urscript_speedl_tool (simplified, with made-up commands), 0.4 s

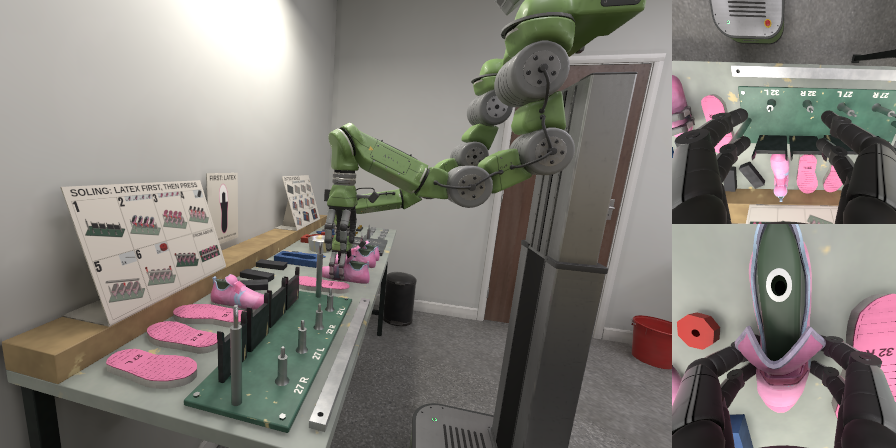R 36 396 1117, 0 100 0, -30 0 -95, 49, tips 18 -32 146, 18 34 146, -18 36 146, -18 -40 146. L 22 194 787, 0 100 0, -25 0 -97, 82, tips 18 49 146, 18 -49 147, -18 -49 147, -18 49 147. Base. Camera 1219, 1 18 98, 100 -5 0

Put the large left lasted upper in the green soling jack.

right: speedl(in_tool([0.011, 0.005, -0.166, -0.33, 0.00, -0.02]), a=5)
right: rq_move(188)
right: set_thumb([0.000, 0.000, 0.000])
right: set_index([0.000, 0.003, 0.001])
right: set_middle([0.000, 0.002, 0.001])
right: set_ring([0.000, 0.000, 0.000])
left: speedl(in_tool([0.018, -0.082, -0.033, 0.66, 0.00, -0.05]), a=5)
left: rq_move(84)
left: set_thumb([0.000, 0.000, 0.000])
left: set_index([0.000, -0.004, 0.000])
left: set_middle([0.000, -0.004, 0.000])
left: set_ring([0.000, 0.004, 0.000])
set_base([0.000, 0.000, 0.000])
